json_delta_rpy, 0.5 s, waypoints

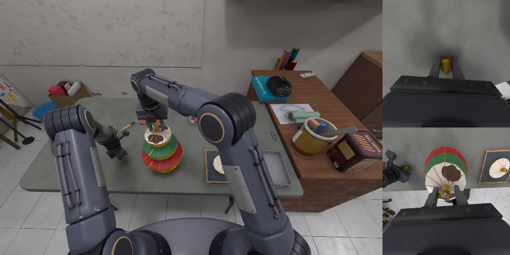R 494 134 303, -1 0 -100, 0 -100 0, 40. L 514 378 17, -1 0 -100, -63 -78 1, 27. Base. Camera 52 0 801, 66 -2 -75, -3 -100 0

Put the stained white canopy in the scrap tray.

{"right": {"position": {"x": -0.1, "y": 0.1, "z": 0.0}, "rotation": {"roll": 0.3, "pitch": -0.4, "yaw": 0.0}, "grip": 0.00}, "left": {"position": {"x": 0.0, "y": 0.0, "z": 0.1}, "rotation": {"roll": 0.1, "pitch": 0.0, "yaw": 0.0}, "grip": 0.46}, "base": {"forward": 0.1, "left": 0.1, "turn_left": 0.0}}
